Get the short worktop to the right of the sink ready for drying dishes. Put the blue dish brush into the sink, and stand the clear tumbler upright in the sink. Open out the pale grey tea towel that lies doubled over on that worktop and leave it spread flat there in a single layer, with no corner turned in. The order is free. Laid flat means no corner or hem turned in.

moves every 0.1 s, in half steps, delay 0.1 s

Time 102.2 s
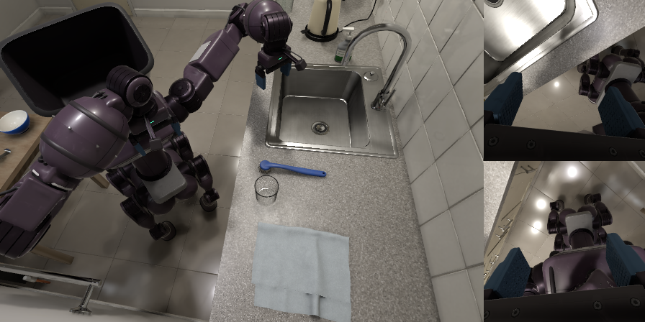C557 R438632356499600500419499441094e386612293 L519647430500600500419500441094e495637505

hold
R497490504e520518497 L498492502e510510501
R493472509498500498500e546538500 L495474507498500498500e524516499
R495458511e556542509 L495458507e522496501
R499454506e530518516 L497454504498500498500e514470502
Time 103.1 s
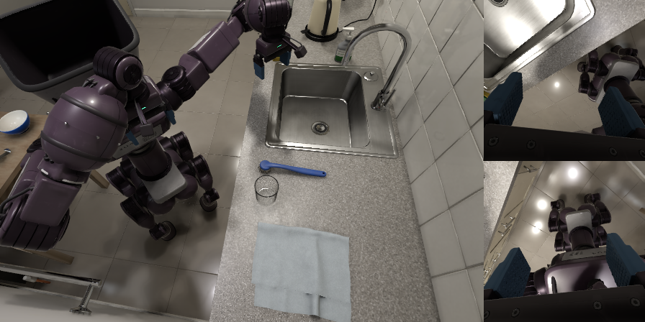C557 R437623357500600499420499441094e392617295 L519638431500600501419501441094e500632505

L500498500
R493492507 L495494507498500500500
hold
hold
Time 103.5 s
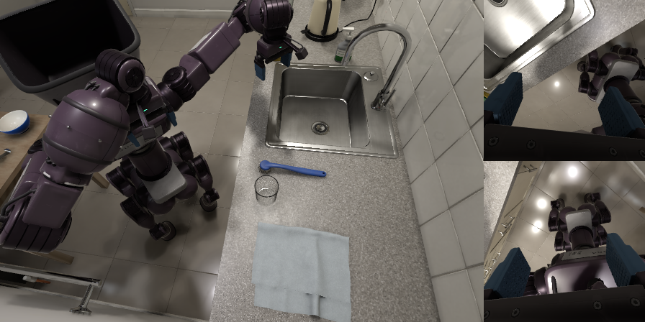C557 R437623356500600499420499441094e393618295 L519638431500600500419500441094e500632504

hold
L500500502
hold
L502506500498498500500e502508502
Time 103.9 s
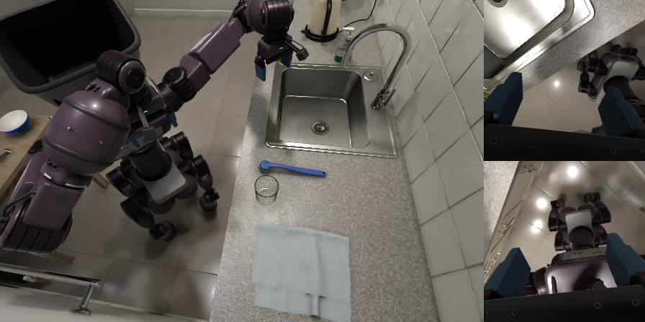C557 R438623356500600500420499441094e393618295 L519639430500600500419500441094e500632504

L504508498e504512499
L504506501498498502500e504512501
L504506503e502510502
L504508501498500502500e502510502
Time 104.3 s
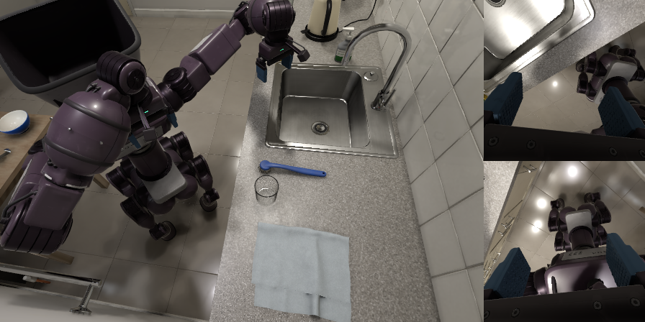C557 R438623356499600500420499441094e393618295 L520640430499600499420498440094e501634504

L504512499498498502500e504514501
L506512497496498502500e504516501
L506512499496498502500e504516501
L506514499496498503500e504518501
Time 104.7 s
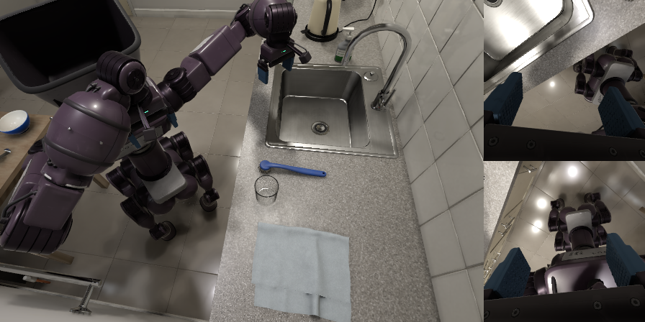C557 R438623356500600500420499441094e393618295 L521642430497600497420496440094e502637504

L508516497496498502500e506520501
L508518497496498502500e506522501
L508518497496498502500e506522501
L507520495497498504500e508524499
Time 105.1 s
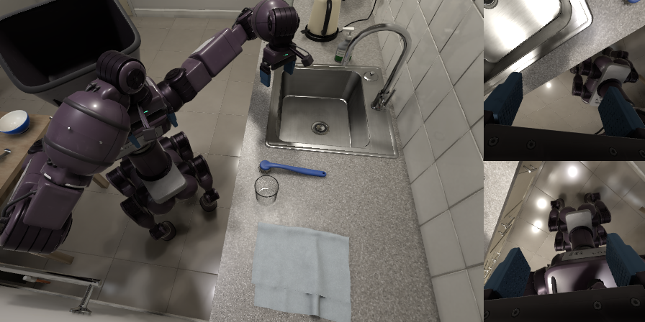C557 R438623356500600500420499441094e392618295 L523646430495600495421493439094e503641505

L509520493495498505500e509524495
L509522491495498505500e510528497
L507522491495498505500e511530494
L507524489497500504500e513530492
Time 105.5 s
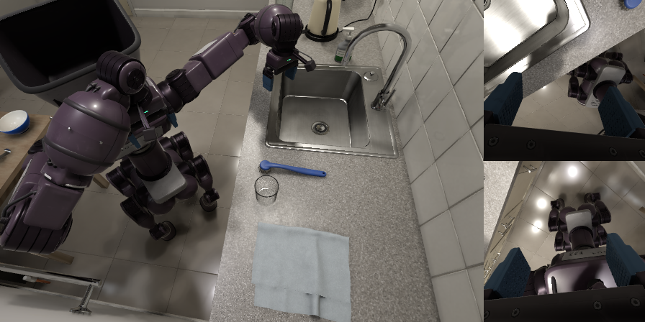C557 R438623356500600500420499441094e393618295 L524650428492599491423488438094e504646504

L508524487497500504500e511526493
L508524485497500504500e511526493
L508526483495500505500e513530490
L508526481495500505500e514528486
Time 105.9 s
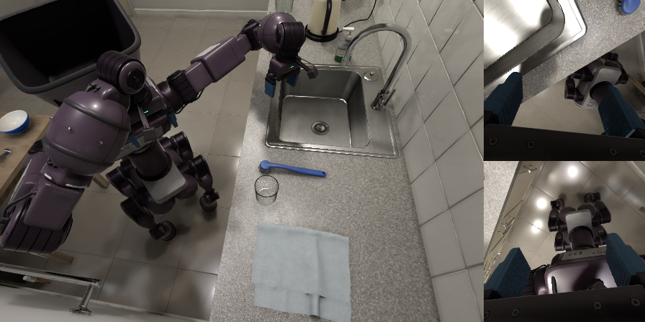C557 R438623356499600500420499441094e393618295 L526655425489599488423484438094e507651502

L505526479495500505500e514530486
L505526475497500504500e516530484
L505526473497502504500e518528480
L505524473497502504500e519528477
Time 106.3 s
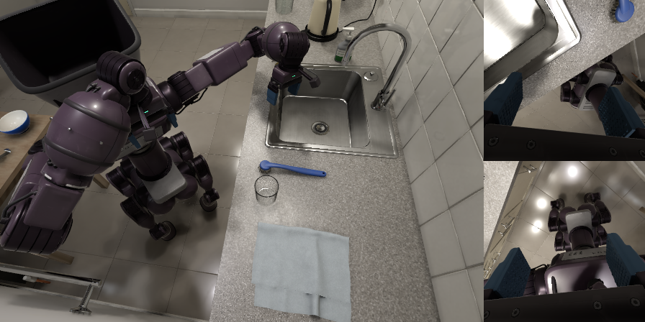C557 R438623356499600500420499441094e393618295 L527661420485598485424479439094e510658499

L502524471495502507500e519530477
Re500500500 L502524466e519528475
L501526464497504504500e518528471
L499522462497504504500e518524471
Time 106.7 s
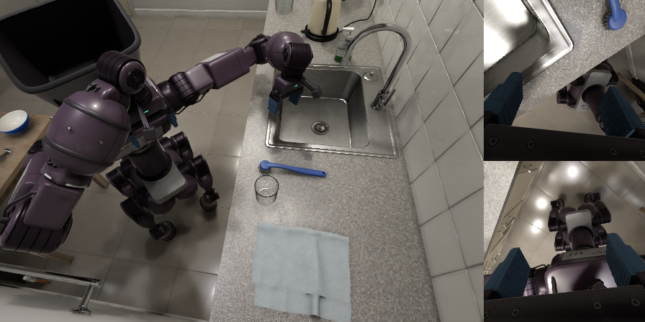C557 R438623356499600500420499441094e393618295 L528666414481597483424475441094e514663495

L499520462497504504500e518524471
L497520460496504502500e518522469
L497520458498506502500e520520465
L496518456498506502500e519516463
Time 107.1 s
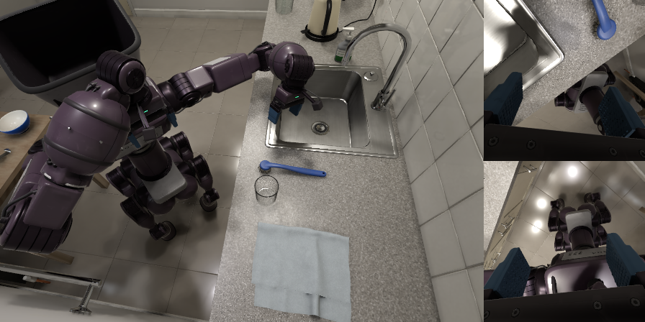C557 R438623356499600500420499441094e393618295 L527671406478596481422471444094e518668488

L494514456498504502500e519514461
L492514455498504502500e519514461
L490514453498506500500e519512459
L490512453498506500500e517510461
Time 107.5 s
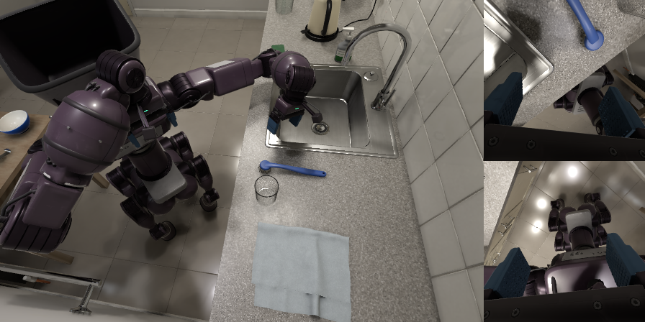C557 R438623356500600500420499441094e392618295 L526674397476595482421470447094e522670481

L488506453498506500500e517504459
L486504455500506498500e517502457
L488506453500506498500e517500457
L488506453500506498500e515498458
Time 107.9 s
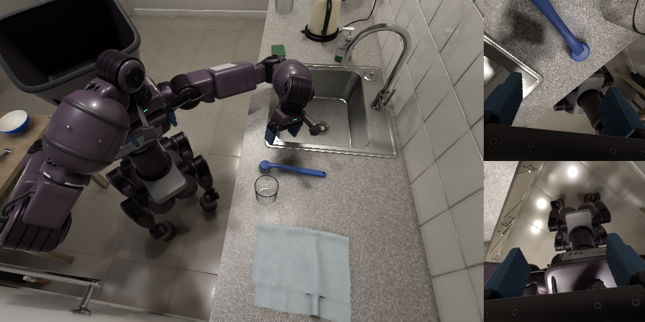C557 R438623356500600500420499441094e392618295 L524675387476596483418471451094e526671472

L486502457500506498500e515496458
L484498458499506496500e513492460
L484500458501506496500
L486500457501506496500
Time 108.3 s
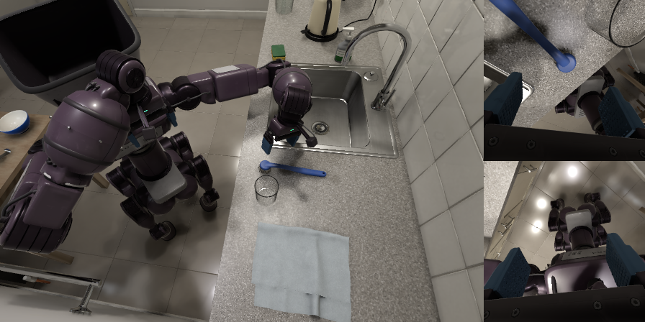C557 R438623356500600500420499441094e393618295 L521676378477596484415472455094e529670463

L485498462501506496500e509488464
L485496464499506496500e508482467
L483494466499506494500e508480467
L485496466501504494500e508482467
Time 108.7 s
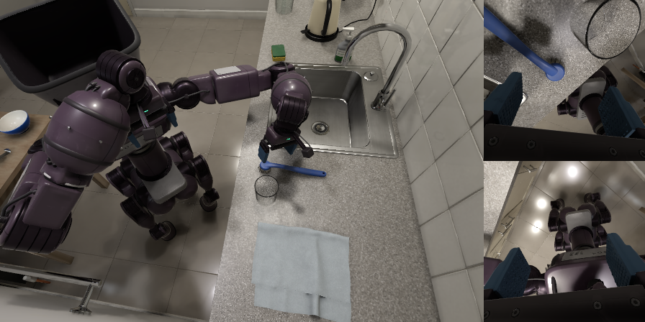C557 R438623356500600500420499441094e392618295 L518675370480597486412476458094e531667455

L488494467501504494500e506480467
L486492472501504494500e504478469
L484490474501504494500e504476471
L486494474501504494500e503476473
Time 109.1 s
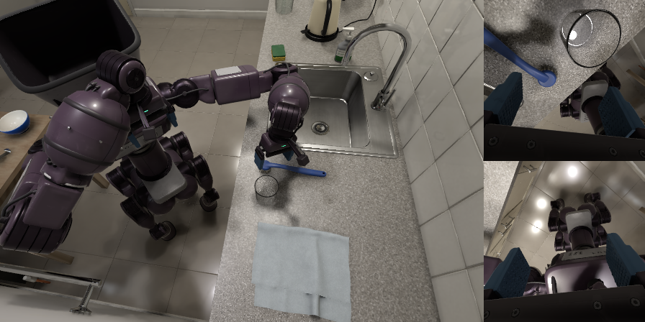C557 R438623356500600500420499441094e392618295 L515674363484598488410481461094e532664449

L490494473501502492500e503478475
L491490477501502492500e501476478
L489490481501502494500e501476478
L491492481501502494500e500476482
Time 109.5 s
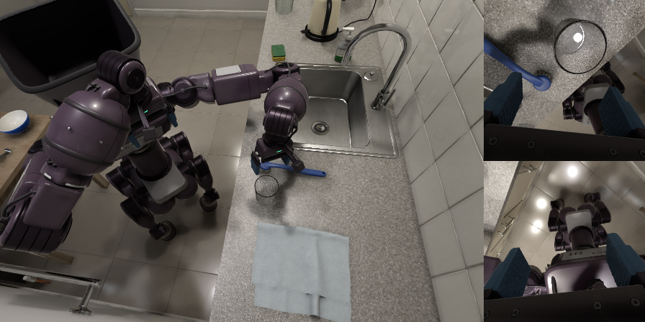C557 R438623356500600500420499441094e393618295 L513672358489599490408486462094e533659443

L491494481501502494500e502482482
L494490483499502492500e500478484
L492490487501502494500e500480486
L494490489501502494500e498478488
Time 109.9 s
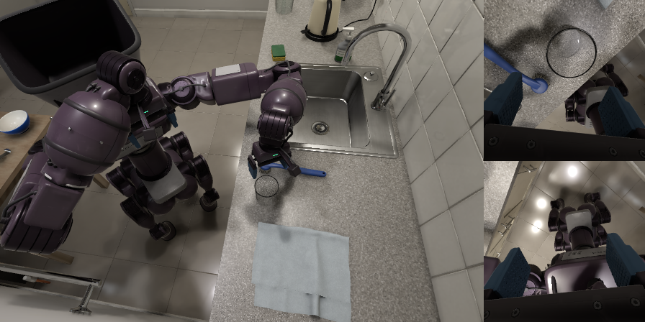C557 R438623356499600500420499441094e393618295 L511671354494599490407491463094e533654439

L494492489501500494500e498480488
L496494488499500494500e497480490
L497494490499500494500e497482490
L497492492e497482490
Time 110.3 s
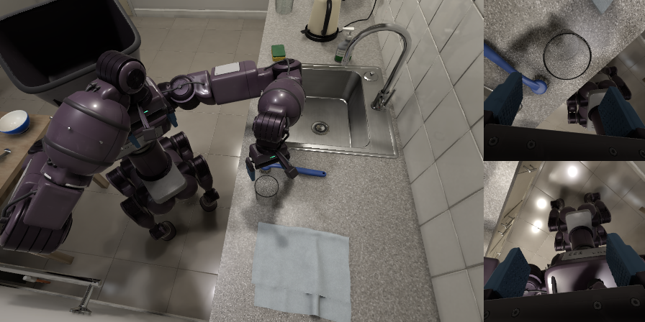C557 R438623356499600500420499441094e393618295 L510669352498600491407495464094e533650436

L497494492501500496500e499486490
L499496492e499488492
L497496494499500496500e499492494
L498494498499500496500e498488496
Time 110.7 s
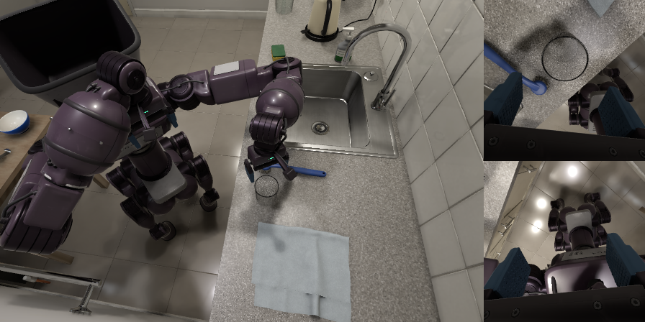C557 R438624356499600500420499441094e393618295 L510668350501600492407498464094e532647435

L498494498e497490496
L499498496e498490496
L499500496e499496496
L500500498500500498500
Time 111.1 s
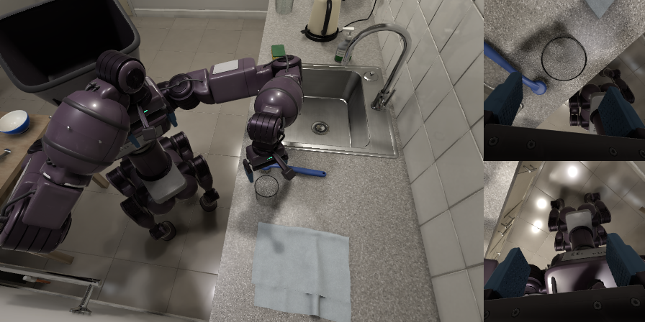C557 R438623356500600500420499441094e392618295 L509667350502600492407499464094e532645434

L500498500
hold
hold
hold
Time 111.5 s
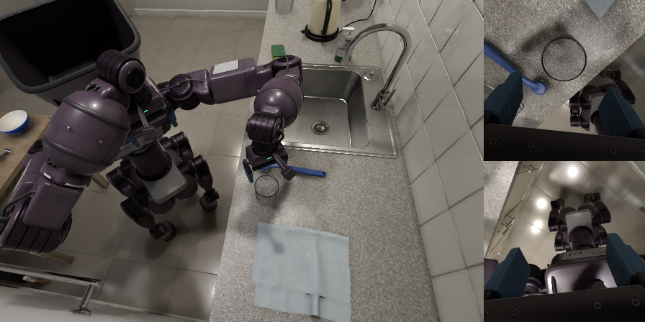C557 R438623356500600500420499441094e392618295 L509667350503600492407500464094e532645434

hold
hold
L502520500
L502544498
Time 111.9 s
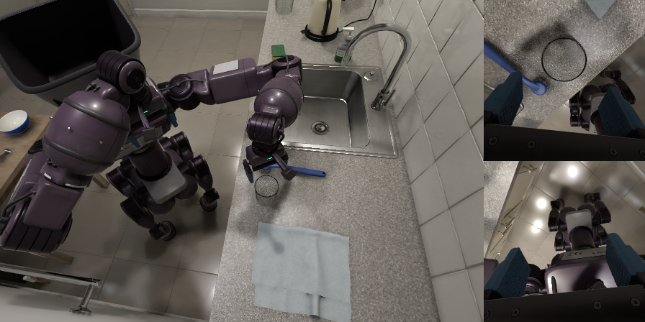C557 R438623356500600500420499441094e393618295 L509667350503600492407500464094e532645434

L503568496
L505578491
L505580491
L503574494
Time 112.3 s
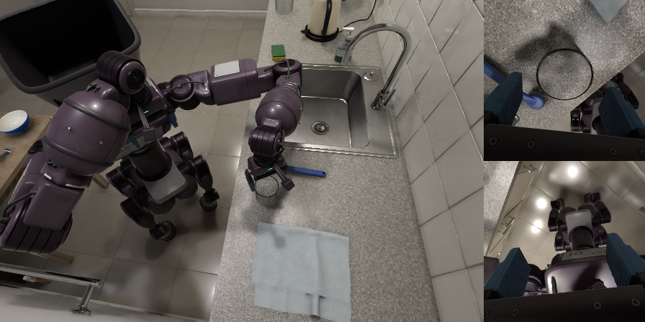C557 R438623356499600500420499441094e393618295 L510681348503600492407500464094e533649435

L503568496
L501564496
L501556496e502516500
L501546496e500510498
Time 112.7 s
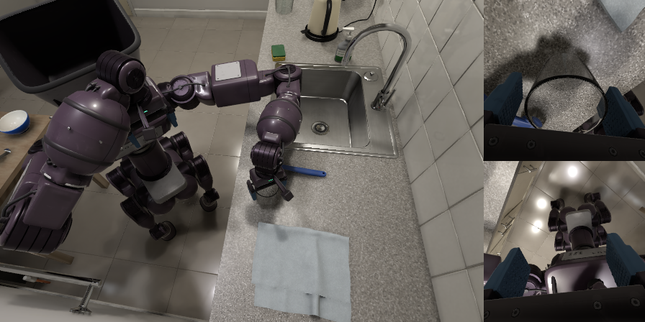C557 R438623356500600500420499441094e393618295 L511695347503600492407500464094e533655435

L502526498
hold
hold
L500502500500500500474
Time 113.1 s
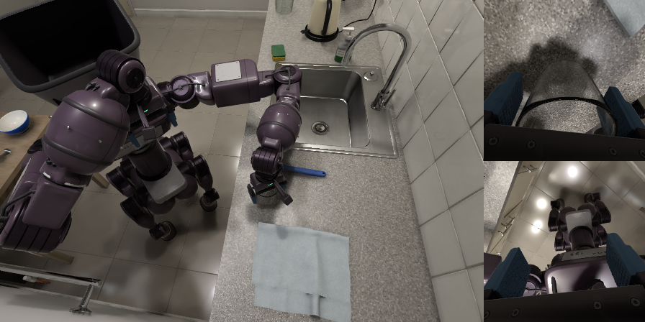C557 R438623356500600500420499441094e392618295 L511699347503600491407500464094e533656435

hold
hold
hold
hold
